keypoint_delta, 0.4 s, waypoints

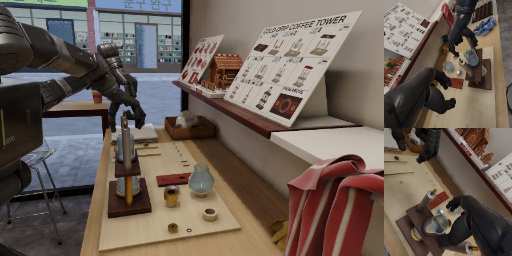R -218 236 836, -1 100 -1, 77 1 64, 73, tips 15 3 124, 24 91 125, 6 91 125, -10 41 65, -22 39 59. L -271 187 1026, 0 100 0, -82 0 58, 30, tips 15 -24 124, 24 -70 125, 6 -69 125, -10 -40 66, -21 -39 60. Base. Camera 1281, 1 27 96, 100 -2 0

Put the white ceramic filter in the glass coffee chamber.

R484474487495500497503500502t500500500i500500500m500500500r500500500l500500500 L486527524501501502502499489t500500500i500500500m500500500r500500500l500500500 B500500500
